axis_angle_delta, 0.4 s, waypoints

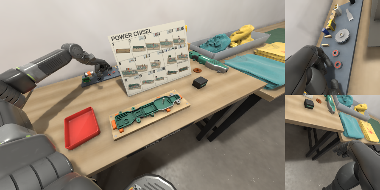R 331 -335 204, 0 0 -100, 97 26 0, 96, tips 15 -12 123, 21 106 124, 4 106 125, -13 107 122, -28 104 102. L 529 563 28, 0 -1 -100, -100 0 0, 18, tips 16 -24 106, 17 -70 107, 6 -43 75, -10 -40 66, -22 -39 59. Base. Head 29 35. Camera 170 43 377, 58 39 -71, 47 -88 -10

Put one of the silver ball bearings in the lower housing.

left position: 0.6 -0.5 0.3; rotation: 0.01 -0.01 -1.00 15.7; gripper: 1.8; thumb: 0.0 0.0 0.0; index: 0.0 0.0 0.0; middle: 0.0 0.0 0.1; ring: 0.0 -0.1 0.0; little: 0.0 0.0 0.0
base: 0.0 0.0 0.0
